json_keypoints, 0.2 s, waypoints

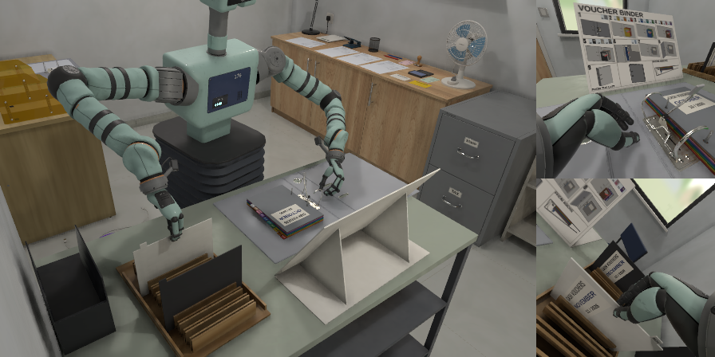R 462 -491 956, 0 0 -100, 99 -12 0, 0, tips 13 32 105, 18 44 106, 3 45 106. L 490 79 836, -11 -70 -71, -99 16 0, 13, tips 13 -26 105, 18 -52 105, 4 -53 105. Base. Camera 1146 -902 1601, -58 62 -53, 72 70 3
{"right": {"points": [462.0, -491.2, 1076.3, 452.4, -490.3, 956.3, 472.2, -492.6, 956.4], "thumb": [13.0, 32.0, 105.1], "index": [17.8, 44.5, 105.6], "middle": [3.2, 44.7, 105.7]}, "left": {"points": [503.2, 162.9, 920.8, 473.4, 81.8, 835.9, 506.4, 76.5, 836.0], "thumb": [12.8, -26.3, 104.8], "index": [17.7, -52.2, 105.5], "middle": [3.5, -52.6, 105.0]}, "base": [0.0, 0.0, 0.000]}

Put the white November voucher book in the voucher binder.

{"right": {"points": [461.5, -491.6, 1075.6, 451.8, -490.8, 955.5, 471.9, -493.2, 955.6], "thumb": [14.5, 49.8, 97.1], "index": [16.8, 35.9, 101.1], "middle": [3.7, 39.6, 102.6]}, "left": {"points": [503.9, 163.2, 921.0, 473.5, 82.3, 836.1, 506.9, 76.6, 836.2], "thumb": [12.4, -25.9, 105.2], "index": [17.7, -52.4, 105.5], "middle": [3.5, -51.8, 104.4]}, "base": [0.3, -0.3, 0.000]}
